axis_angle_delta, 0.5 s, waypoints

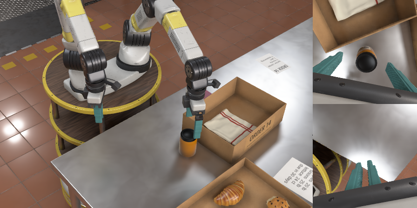R 420 -300 163, 0 0 -100, 71 -71 0, 14. L 659 -38 141, 0 0 -100, 86 -51 0, 110. Camera 1465 -942 1281, -57 50 -65, 65 76 1

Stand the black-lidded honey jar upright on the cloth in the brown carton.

right position: 0.0 0.0 0.0
left position: -0.4 -1.6 -1.7; rotation: -0.13 0.99 -0.02 0.5
